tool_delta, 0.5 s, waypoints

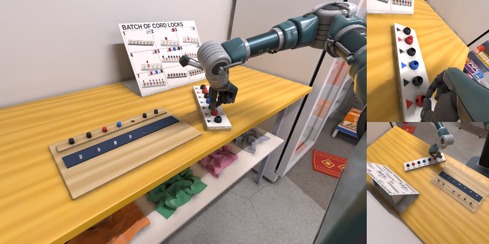R 128 326 607, 0 100 0, 56 0 83, 0, tips 17 36 107, 19 52 108, 7 43 70, -9 41 62, -21 39 56. Base. Camera 367, 2 53 84, 100 -4 0

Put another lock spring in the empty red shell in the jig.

R499500505t500502499i500498499m500500501r500500500l500500500 B500500500
